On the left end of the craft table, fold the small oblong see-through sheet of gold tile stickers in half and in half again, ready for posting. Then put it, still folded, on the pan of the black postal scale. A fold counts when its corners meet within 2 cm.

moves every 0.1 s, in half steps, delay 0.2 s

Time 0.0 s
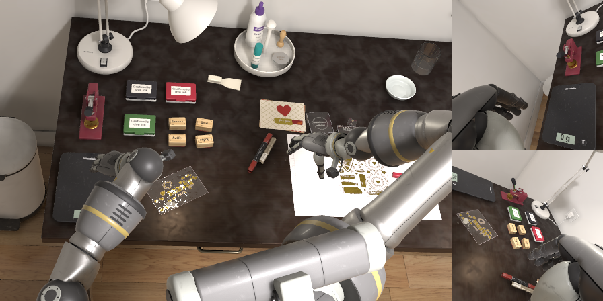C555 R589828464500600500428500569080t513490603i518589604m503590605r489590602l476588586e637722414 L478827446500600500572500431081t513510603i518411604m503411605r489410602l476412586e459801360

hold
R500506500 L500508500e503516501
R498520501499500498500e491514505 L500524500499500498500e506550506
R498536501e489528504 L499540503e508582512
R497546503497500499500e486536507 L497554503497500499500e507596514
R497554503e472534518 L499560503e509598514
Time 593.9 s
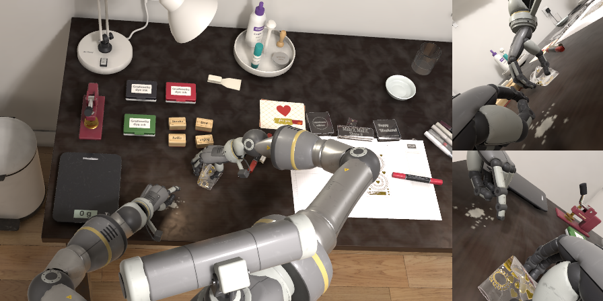C555 R535897495487599492403489522029t513520604i518562605m504562605r490561602l477563592e620818457 L507898470522592531454538420000t527435580i524408602m505467554r492468550l482468546e449834377

R508506497503500514500t499499501i500497500m500498500r500499500l500499500
R506504498503500514500t500500501i500498500m500499500r500499500l500499500
R504504499t500504500i500497500m500499500r500498500l500498500
Rt500507498i500494499m500497499r500497500l500497500
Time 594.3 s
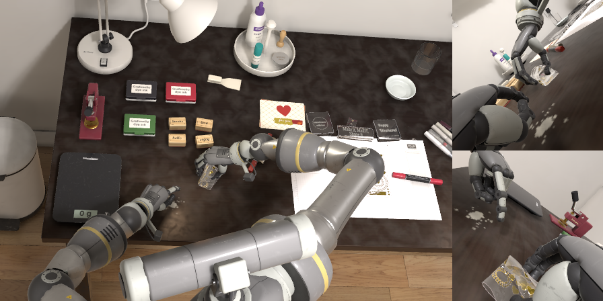C555 R536896494477597494405479522024t513523604i518560605m504560605r490558602l477559592e621817456 L507898470522592531454538420000t527435580i524408602m505467554r492468550l482468546e449834378

Rt500505499i500495499r500497500l500497500
Rt500502500m500498500
Rt500499501i500499500r500498500
Rl501499500
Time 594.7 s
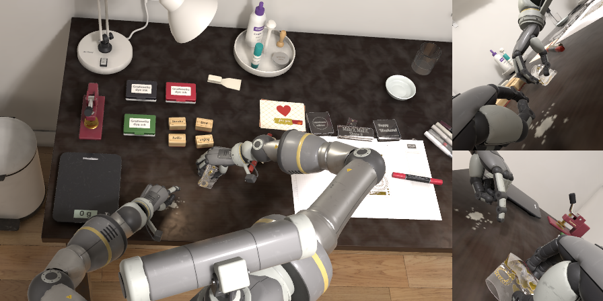C555 R536897494476597495405478522017t513527603i518557605m504557605r490554602l476556592e622817456 L507898470522592531454538420000t527435580i524408602m505467554r492468550l482468546e449834378

Rr500498500l501498500
R503504497501498510500i500498500
R507502495504498524500r500498500
R509504497506500530500t501503499i500496499m500498500
R508504499509502531500t501505499i500495499m500497500l500499500e517534477
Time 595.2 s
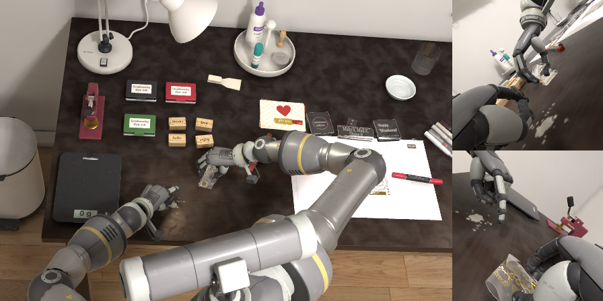C555 R536896494468595496407470520016t513528603i518557605m504557605r490552602l477554592e623818455 L507898470522592531454538420000t527435580i524408602m505467554r492468550l482468546e449834378

R508504499508502529500i500495499
R511504500505500526500t500504499m500498500r500499500
R506502500504500518500t500503499i500496499m500498499r500498500l500498500
R503500501503500509500m500498500
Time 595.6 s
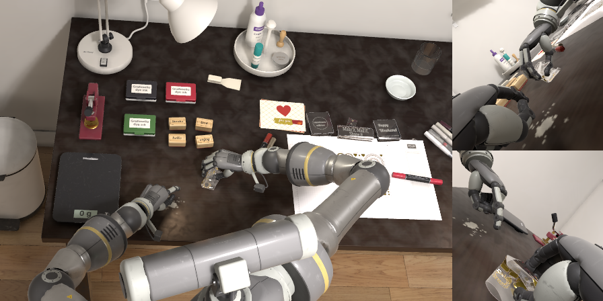C555 R538897494448585501416448519007t513533602i518553605m504554605r490551602l477553592e626825450 L507898470522592531454538420000t527435580i524408602m505467554r492468550l482468546e449834378

R502500499t500501500
Rt500500501
Rt500499501r500499500l500499500
Rt500497501i500500501
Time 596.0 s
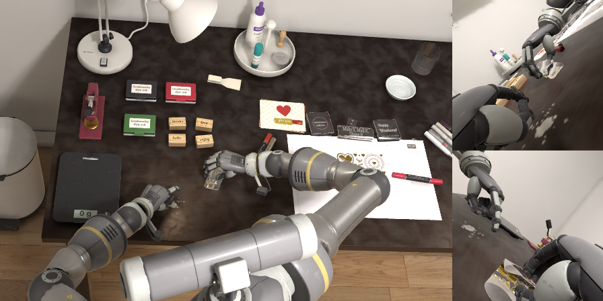C555 R538897494445584502418446518004t513534602i518551604m504552605r490550602l477551592e627827448 L507898470522592531454538420000t527435580i524408602m505467554r492468550l482468546e449834378

Rr500498500l500498500
hold
Rt499498501
Rt499497501i500501500
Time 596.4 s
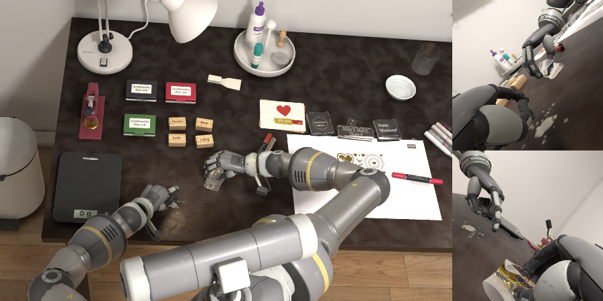C555 R538897494445584502418446518006t513532603i518551605m504552605r490548602l477549592e627827448 L507898470522592531454538420000t527435580i524408602m505467554r492468550l482468546e449834378

L517500494501494502500
Rt499496501 L544498487502484506500e519598457
L555498481503476509500e539612454
L558492484504474511500e555602464
L560496485504472511500e568584476
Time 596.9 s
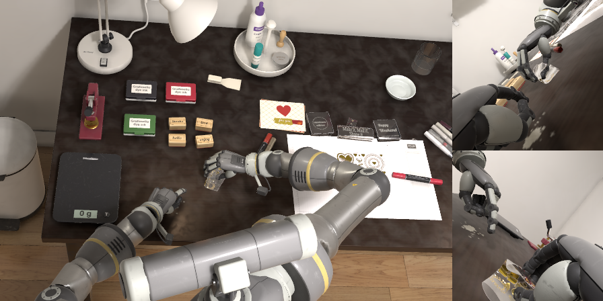C555 R538897494445584502418446518007t513532603i518552605m504552605r490548602l477549592e627827449 L514897468515593534461537416000t527435580i524408602m505467554r492468550l482468546e453850371

L561502493504470511500e576564492
L563504499504470511500e579544508
L566506500504472511500e583536513
L558508509503476509500e579524514
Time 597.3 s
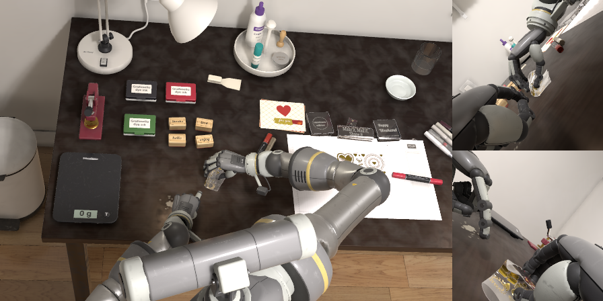C555 R538897494445584502418446518007t513532603i518552605m504552605r490548602l477549592e627827449 L529897466498592538480537409000t527435580i524408602m505467554r492468550l482468546e469865369

L541512526
L525512536
Rt500496501 L514508529
L508508516
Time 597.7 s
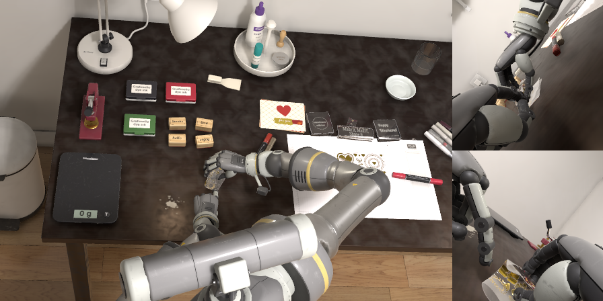C555 R538897494445584502418446518007t513532603i518552605m504552605r490548602l477549592e627827449 L537899471492592539486537408000t527435580i524408602m505467554r492468550l482468546e483867373

L503512508
L501516502
L500514500
L500510500
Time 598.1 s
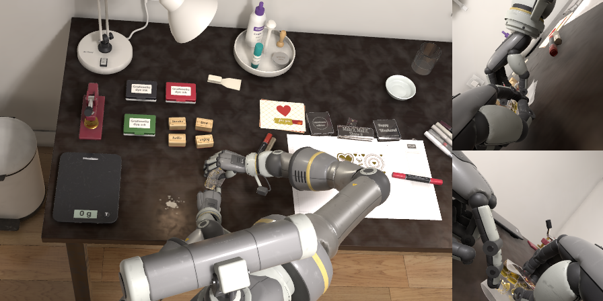C555 R538897494445584502418446518008t513531603i518552605m504552605r490548602l477549592e627827449 L538902473492592539486537408000t527435580i524408602m505467554r492468550l482468546e486867374

L500506500
hold
hold
R502494499498500494500i500501500 Li500501501
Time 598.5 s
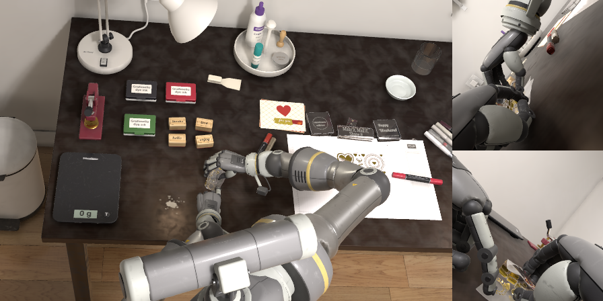C555 R538897494445584502418446518008t513531603i518552605m504552605r490548602l477549592e627827449 L538903473492592539486538409000t527435580i524407601m505467554r492468550l482468546e486867374

R501486497496500489500t500495502m500501501r500503500l500503500 Li500502501
R497484497497500484500t500492501i500505500m500505500r500508500l500506500
R495488498495500480500t500496500i500502500m500503500l500506500 Li500503501
R496494499494500477500t500494500i500505500m500505500r500508500l500507500 Li500503501
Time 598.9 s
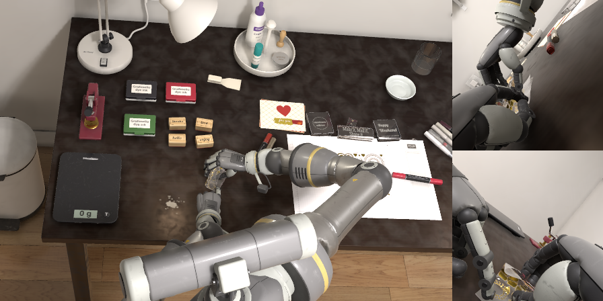C555 R538894493454589500413455519017t513525604i518555605m504555605r490553602l477553592e626820451 L538903473492592539486538409000t527435580i524406601m505467554r492468550l482468546e486867374

R496498501495500474500t500498500i500501500m500501500r500503500 Li500504501
R496500501494500472500t500495500i500504500m500504500r500505500l500506500
R496502501493500475500t500493500i500507500m500507500r500507500l500508500
R496508501495500480500t500493500r500507500l500507500
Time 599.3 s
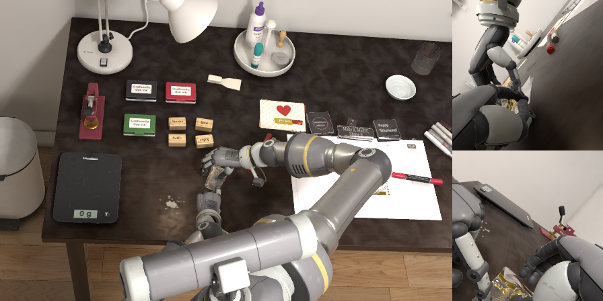C555 R538894493472596496406473521025t513520604i518558605m504558605r490559602l477560592e624814455 L538903473492592539486538409000t527435580i524407601m505467554r492468550l482468546e486867374

R498514501497500484500 Li500504502
R498514501498500488500
R498512501
R500510500 Li500505501
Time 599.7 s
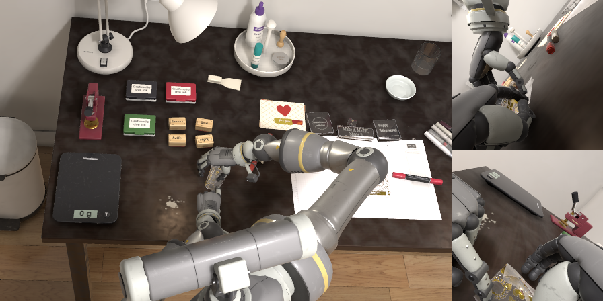C555 R537896493482598493404484521036t513515604i518564605m504564605r489565602l477566592e622816456 L538903472492592539486538409000t527435580i524407602m505467554r492468550l482468546e486867374

R500510500499500498500
Rt499499501
Li500505502
R500508500500502500500t498498501
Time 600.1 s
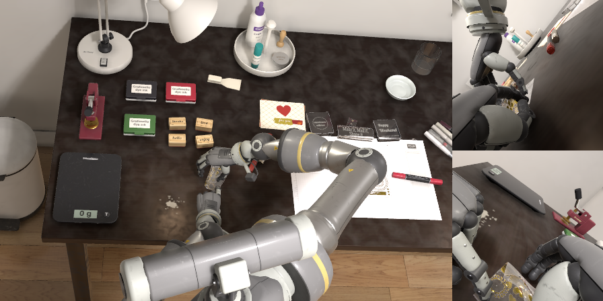C555 R538896494483598493403485522036t514515604i518564605m504564605r489565602l477566592e622817456 L538903472492592539486538409000t527435580i524407601m505467554r492468550l482468546e486867374

R500510500499508498500
R500510500499514496500t498500500i500499500m500499500r500498500
R502510499498514494500t499502500r500496500l500496500
R506512498497512497500t500507499i500497500m500498500r500494500l500495500 Li500505502
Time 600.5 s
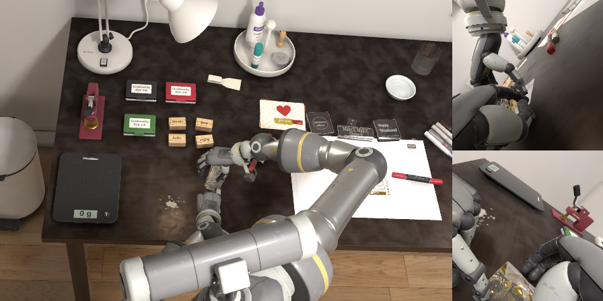C555 R538896494486599494405488529035t513516604i518563605m504564605r490564603l477566592e622815456 L538903472492592539486538409000t527435580i524407602m505467554r492468550l482468546e486867374

R509510495499508503500t500501500i500498500m500498500r500497500l500499500
R510510492501502508500t499500500i499500500m499500500r500498500l500498500
R510510492502498512500t500503500i500498500m500499500r500497500l500497500 Li500505502
R513510493505500513500t501499501m500497500r500498500l500497500
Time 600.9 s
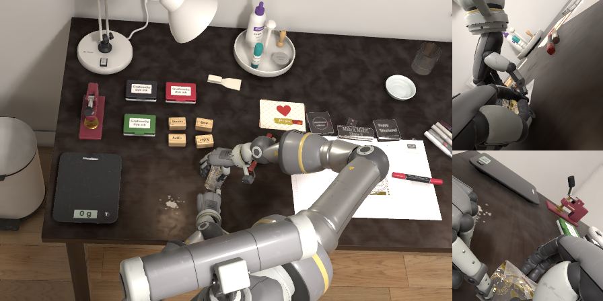C555 R539897493483598495407486532027t512522603i517562605m503562605r490559602l477562592e623813456 L538903472492592539486538409000t527435580i524408602m505467554r492468550l482468546e486867373

R509510497505502515500t501500501i500496500m500495500r500497500l500497500
R508510497505500513500i500496500
R508510497504500511500m500496500
R506510498505500513500t501497501i500499500m500499500r500497500l500497500
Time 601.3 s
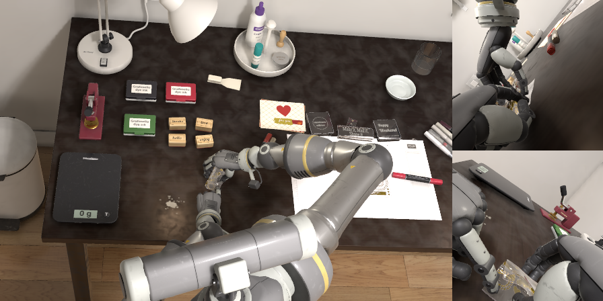C555 R541897492473596498408475532017t512528603i518558605m503558605r490557603l477558592e624810455 L538903472492592539486538409000t527435580i524408602m505467554r492468550l482468546e486867373

R506510498505500515500t501502500i500497499m500499499r500496500l500496500 Li500505501
R504510499505500515500t502504499i500496499m500498499
R502508499505502513500
Rt501502500
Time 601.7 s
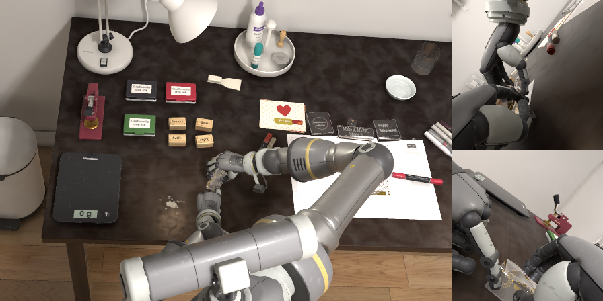C555 R542897492463593502412465531011t513531602i518555604m503555604r490553603l476555592e624810455 L538903473492592539486538409000t527435580i524408602m505467554r492468550l482468546e486867373

Ri500498500l500499500
Ri500497500m500499500r500498499
Ri500498500
R502504499501500504500t500501500i500497499m500498500l500499500
R506504498504500511500r500498500l500498500
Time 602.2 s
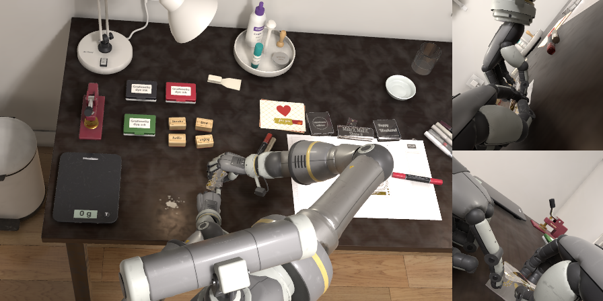C555 R542897492462592503413463531008t513533601i518554605m503554604r489553602l476554592e624811455 L538903473492592539486538409000t527435580i524408602m505467554r492468550l482468546e486867374

R508504497505500515500
R508504497506500517500m500499500r500498500 Li501504502
R506504498505500513500t500501501i500497500
Rm500499500
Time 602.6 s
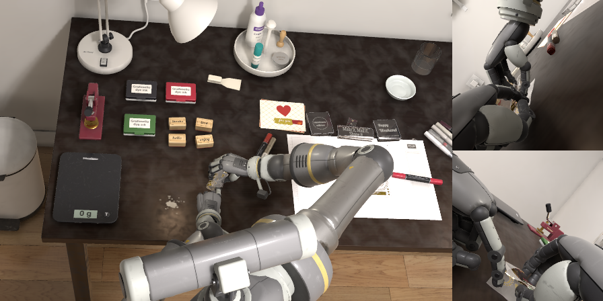C555 R542897492454588505416454529006t513534601i518553604m503553604r489551602l476552592e625812454 L538903473492592539486538409000t527435580i524409602m505467554r492468550l482468546e486867374

Li500503501
Rt501501500i499496499m500498500r500497500l501498500
hold
Rm500498500l500498500 Li500502501
Rt500498501i500498500
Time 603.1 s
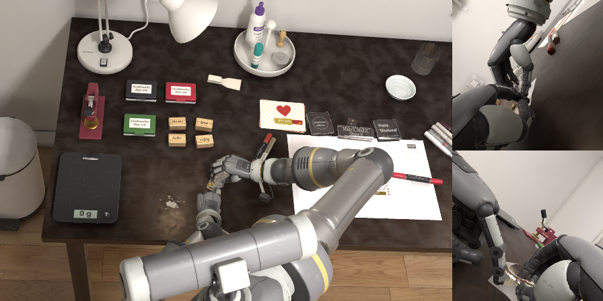C555 R543898492450586507418450529002t513537602i517551604m503551604r489549603l477550592e625813454 L538902472492592540486538409000t527435580i524409602m505467554r492468550l482468546e486867373

R500502500501504502500t500497501r500498499
R500500500499516504500t500496501i500499500l500499500 Li500502500
R499500498498528505500t500496502
R501502497498534505500t500496501i500501500
R502504499499532504500t500496501m500501500
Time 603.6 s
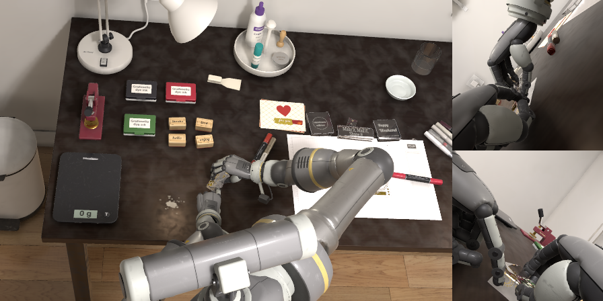C555 R543897492449585512423448538003t513534602i517551605m503550604r489548602l477549592e625812454 L538903472492592539486538409000t527435580i524408602m505467554r492468550l482468546e486867373

R502504499499518503500t500496501r500498500
Rm500500501
hold
Rt500497501i500499500
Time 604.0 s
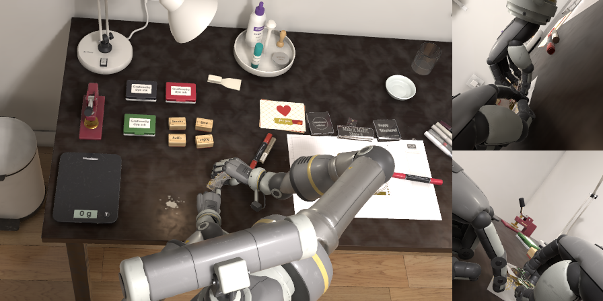C555 R543897492449584519431447549005t513534602i517552605m503551604r489548602l477549592e625811454 L538903472492592539486538409000t527435580i524408602m505467554r492468550l482468546e486867373

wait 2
R502498499495498485500t500496502
R501494497487496470500
R498492501484496466500 Li500502502
R499494503482498468500l500499500
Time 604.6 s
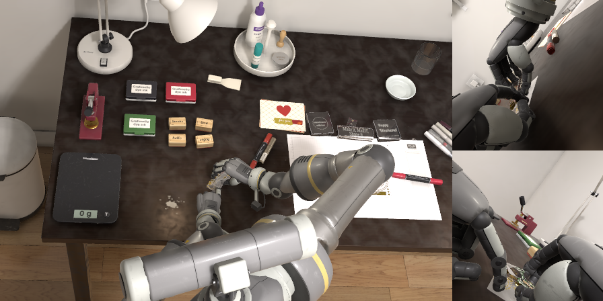C555 R543897492455588516427454550006t513532603i517552605m503551605r489547603l477549592e623806456 L538903472492592539486538409000t527435580i524408602m505467554r492468550l482468546e486867373

R501496502482500472500t500497500i500501500m500501500r500501500l500501500
R502496499483500476500r500503500l500504500 Li500502501
R501498497486500479500t500494500i500504500m500505500r501508500l501507500 Li500503501
R501500497490500484500t500497500i501500500m500502499r501505500 Li500503500
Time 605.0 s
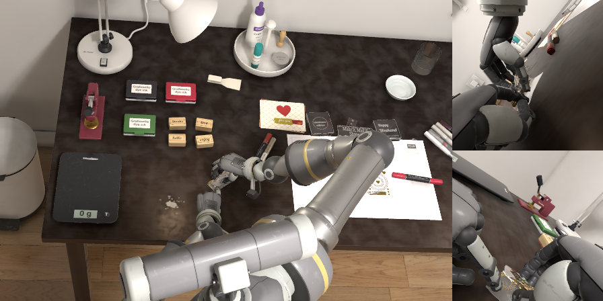C555 R544896491479598501418481554011t513528604i517553605m503551606r489548602l477550592e619798458 L538903472492592539486538409000t527435580i524407602m505467554r492468550l482468546e486867373

R501500497491500486500t500495500i501503500m500504499r500506500l500506500
R504498499492500488500t500498500m500501500r500503500
R503500497493500487500t500495500i500506500m500504500r500505500l500505500
R503500497494500489500t500498500i500503500m500502500r500502500l500502500
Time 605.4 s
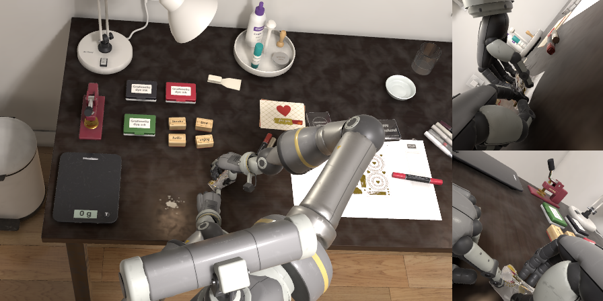C555 R545895490488599495416493554019t513524604i518555605m503555605r490555602l477557592e611790463 L538903473492592539486538409000t527435580i524407602m505467554r492468550l482468546e486867373

R503500497493500492500t500495500i500506500m500505500r500505500l500505500 Li500503501
R506500498493500492500t500498500i500503500m500503500r500502500l500502500
R506500498495500491500t500495500i500506500m500506500r500505500l500505500
R504500499495500491500t500497500i500503500m500503500r500502500l500502500
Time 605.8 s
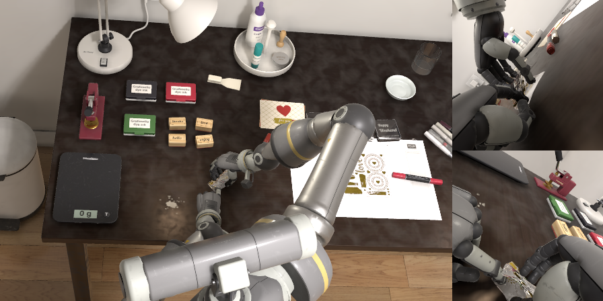C555 R546895489497599489416503554029t512519604i518562605m503561605r490560602l477562592e605785464 L538903472492592539486538409000t527435580i524407601m505467554r492468550l482468546e486867373

R505502496t500495500i500506500m500505500r500505500l500505499
R506502498499500496500t500497500i500503500m500501500r500502500l500503499 Li500503502
R504502499498500494500t500495500i500506500m500503500r500505500l500505500
R503502497t500497500i500503500m500501500r500503500l500503500 Li500504502
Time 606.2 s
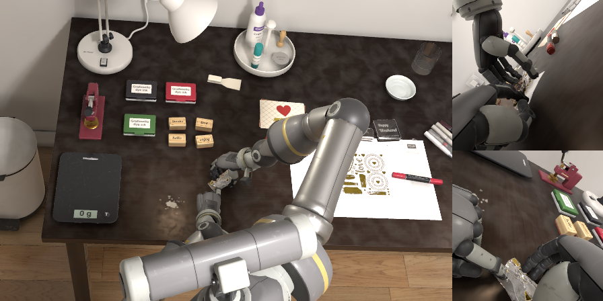C555 R547895489501599487416508554039t512515604i518567605m503566605r489565603l477566592e602783465 L538903472492592539486538409000t527435580i524407602m505467554r492468550l482468546e486867373

R505502496497500499500t500494500i500506500m500504500r500505500l500504500
R506502498t500497500i500503500m501502500r500502500l500502500
R506504498t500495500i500505500m501505500r500505500l500505500 Li500503501
Rt500493501i500507500m501508500r500507500l500506500
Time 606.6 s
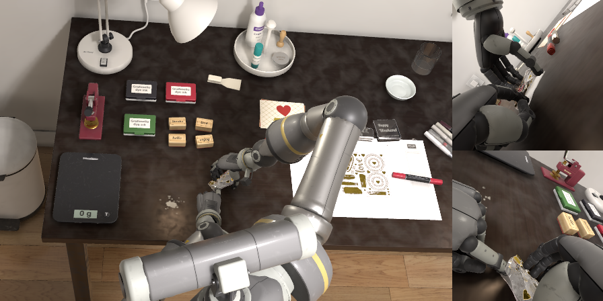C555 R548895488503599486417510554048t512510604i517572605m503570605r489569603l477570592e602782465 L538903472492592540486538409000t527435580i524408602m505467554r492468550l482468546e486867373

Rt500491500i500510499m500512499r500509500l500507498
R502502499i500508499m500510499l500505498
Rm500505500 Li500503500
Rm500499501
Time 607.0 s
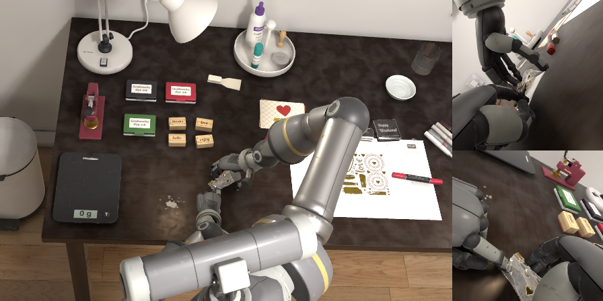C555 R549895488503599486417510554066t512502605i517582605m504580605r489577603l477576591e602782465 L538903472492592540486538409000t527435580i524408602m505467554r492468550l482468546e486867373

Ri500499501m500496501
Ri500497501
Ri500495501
Ri500495501 Li499503502
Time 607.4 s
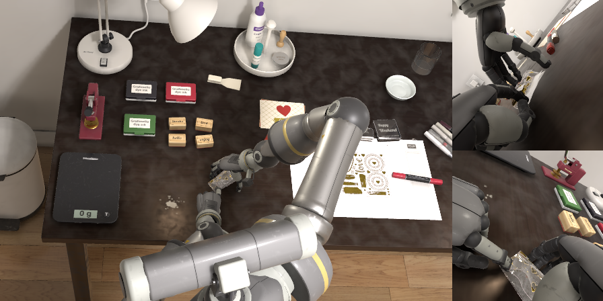C555 R549896488503599485417510554069t512500604i517584605m504580605r489579603l477578591e602782465 L538903473492592539486538409000t527435580i524408601m505467554r492468550l482468546e486867373

Ri500495500
Rl500502499
Ri501496500
Li500503501
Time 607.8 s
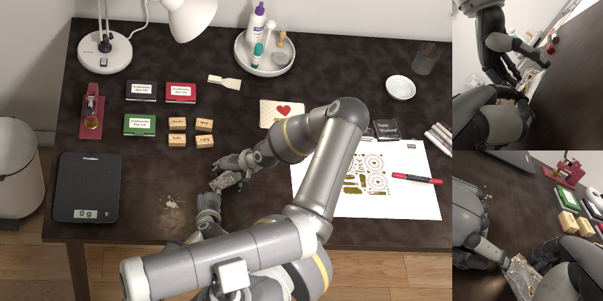C555 R549895488503599486417510554066t512500604i517580605m504579606r489579603l477578591e602782465 L538903472492592539486538409000t527435580i524408602m505467554r492468550l482468546e486867373

R500500500t501499500r500501500
R496488501504500501500i501498501m500501500l499504499
R494472506511498502500
R500468511513496506500t500499500
R511474513512492511500i500501500
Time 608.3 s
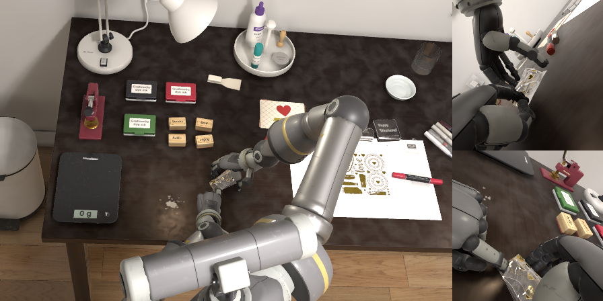C555 R548892488502599490416508554066t513500604i518578606m504579606r489579603l477580590e601779465 L538903472492592539486538409000t527435580i524408602m505467554r492468550l482468546e486867373

R517480513513490512500i499502500
R515482514513492512500
R515486514510494509500
R517494511506496506500
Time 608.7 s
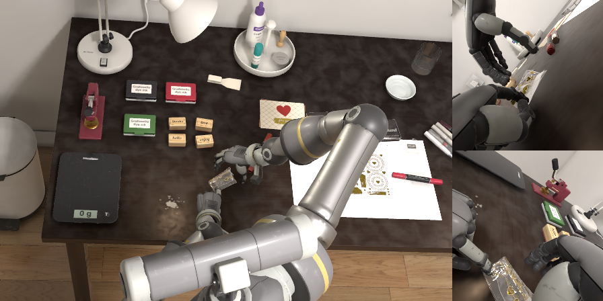C555 R551887492494600499413495549068t513499604i518579606m504580606r489580603l476581589e615783458 L538903472492592539486538409000t527435580i524408602m505467554r492468550l482468546e486867373

R512500509505496507500
R507502508504496505500
R512500511504498505500
R514500510504498505500
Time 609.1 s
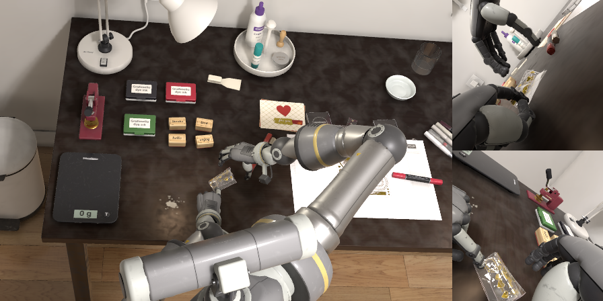C555 R554887494489599503412488546068t513499604i517580606m504580606r489580603l476581589e626791452 L538903473492592539486538409000t527435580i524408602m505467554r492468550l482468546e486867373

R505500507505496507500
R507502508504494505500
R512502511505494507500
R514500510505494509500
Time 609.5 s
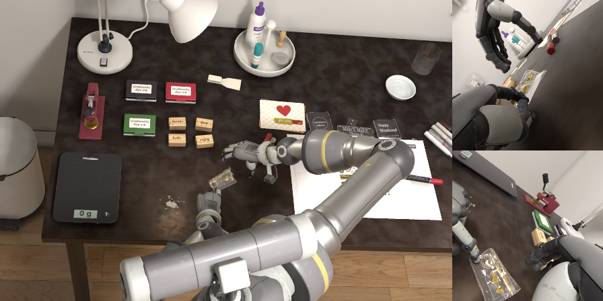C555 R556887496484599506411483542068t513499604i517580606m504580606r489580603l476581589e631798448 L538903472492592539486538409000t527435580i524408602m505467554r492468550l482468546e486867373

R515500512506496506500
R512500511506496506500
hold
R501500502501498502500 Li500504501
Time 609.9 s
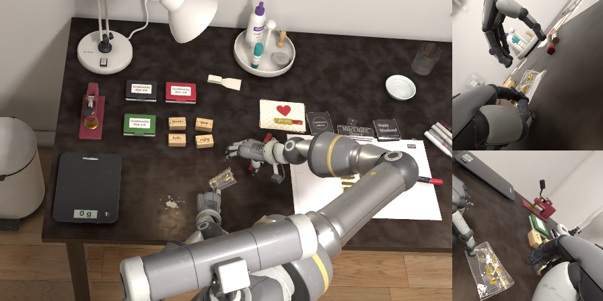C555 R558887498479597509411477539068t513499604i517580606m504580606r489580603l476581589e635804444 L538903472492592539486538409000t527435580i524408602m505467554r492468550l482468546e486867373

hold
hold
L500498500
L497492499
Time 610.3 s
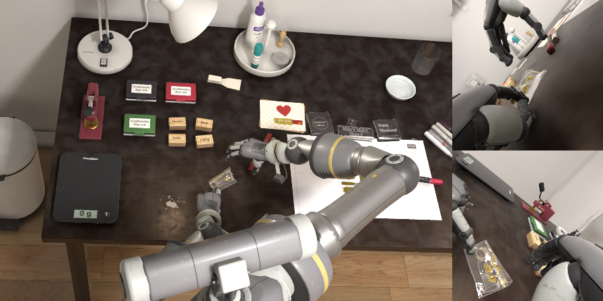C555 R558887498478597509410476538068t513499604i517580606m504580606r489580603l476581589e635804444 L538903473492592539486538409000t527435580i524408602m505467554r492468550l482468546e486867373

L494492494
L490494489i500501500
L484494484i500498500
L478492480i500497499
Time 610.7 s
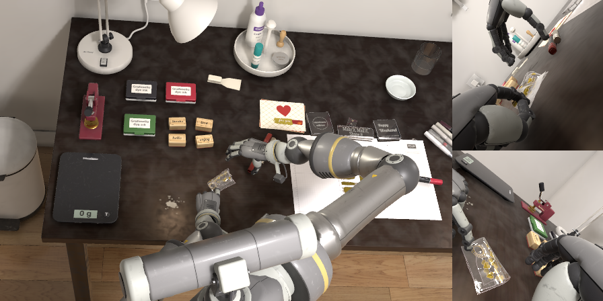C555 R558887498478597509410476538068t513499604i517580606m504580606r489580603l476581589e635804444 L536901471492592539486538408000t527435580i524411603m505467554r492468550l482468546e484868373

L468486475
L465482472
L477488483i500499500
hold
